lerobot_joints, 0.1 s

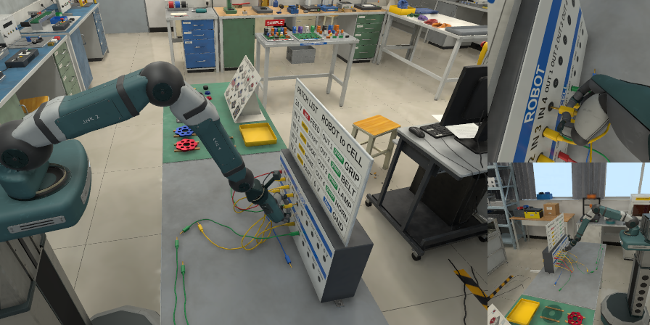R joints 5 64 91 -14 122, 734 -40 152, 79 44 -43, -1 -68 -73, 2, tips 18 34 107, 18 57 108, 7 45 62. Torso joints 822. Base. Camera 333 -722 889, 27 77 -58, 95 -32 1
{"j1.pos": 5.2, "j2.pos": 63.8, "j3.pos": 91.2, "j4.pos": -13.7, "j5.pos": 121.7, "grip.pos": 2, "thumb_x.pos": 18.2, "thumb_y.pos": 33.8, "thumb_z.pos": 106.8, "index_x.pos": 18.4, "index_y.pos": 56.6, "index_z.pos": 108.4, "middle_x.pos": 6.8, "middle_y.pos": 45.4, "middle_z.pos": 62.3, "t1.pos": 822.0, "forward.pos": 0.0, "left.pos": 0.0, "turn_left.pos": 0.0}

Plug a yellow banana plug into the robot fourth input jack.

{"j1.pos": 5.1, "j2.pos": 63.9, "j3.pos": 89.9, "j4.pos": -11.3, "j5.pos": 121.8, "grip.pos": 0, "thumb_x.pos": 19.2, "thumb_y.pos": 48.3, "thumb_z.pos": 98.7, "index_x.pos": 21.5, "index_y.pos": 43.0, "index_z.pos": 99.4, "middle_x.pos": 6.8, "middle_y.pos": 45.4, "middle_z.pos": 62.2, "t1.pos": 822.0, "forward.pos": 0.0, "left.pos": 0.0, "turn_left.pos": 0.0}
